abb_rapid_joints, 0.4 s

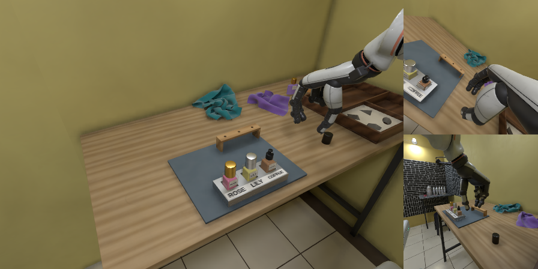R joints 33 -7 123 25 47 -77, 511 -175 137, 0 0 -100, 99 13 0, 49, tips 21 31 177, 34 101 178, 9 101 178, -14 57 93, -30 55 85. Torso joints 417. Camera 112 348 513, 75 -33 -58, -42 -91 -3
MoveAbsJ [33.4,-6.6,122.6,25.0,46.8,-76.8], vmax, fine, tool0;
g_MoveTo 49.0;
Set_thumb [21.3,31.1,176.6];
Set_index [33.9,101.4,178.3];
Set_middle [8.9,101.4,178.2];
Set_ring [-14.3,56.7,93.4];
Set_little [-30.1,55.2,84.7];
Set_torso [416.5];

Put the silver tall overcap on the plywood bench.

MoveAbsJ [26.1,-12.9,126.6,20.9,45.6,-67.2], vmax, fine, tool0;
g_MoveTo 49.1;
Set_thumb [21.4,31.1,177.3];
Set_index [33.9,101.5,178.2];
Set_middle [8.9,101.4,178.1];
Set_ring [-14.5,56.9,93.1];
Set_little [-29.7,55.1,84.6];
